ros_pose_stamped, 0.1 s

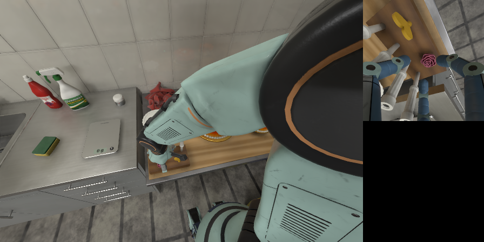R 283 225 127, 12 -1 -99, -50 86 -7, 49, tips 0 -33 146, 28 16 146, -28 16 146. Base. Camera 46 194 686, 60 -13 -79, -21 -98 0
pose: {position: {x: 0.2833, y: 0.2251, z: 0.1270}, orientation: {x: -0.263, y: 0.963, z: -0.021, w: 0.057}}
gripper: {position: 0.0488}
thumb: {thumb_x: 0.0000, thumb_y: -0.0328, thumb_z: 0.1460}
index: {index_x: 0.0278, index_y: 0.0161, index_z: 0.1464}
middle: {middle_x: -0.0278, middle_y: 0.0161, middle_z: 0.1464}
base: {forward: 0.0000, left: 0.0000, turn_left: 0.000}

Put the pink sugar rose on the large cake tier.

pose: {position: {x: 0.2869, y: 0.2418, z: 0.1140}, orientation: {x: -0.263, y: 0.963, z: -0.017, w: 0.058}}
gripper: {position: 0.0497}
thumb: {thumb_x: 0.0000, thumb_y: -0.0332, thumb_z: 0.1461}
index: {index_x: 0.0286, index_y: 0.0169, index_z: 0.1462}
middle: {middle_x: -0.0286, middle_y: 0.0169, middle_z: 0.1462}
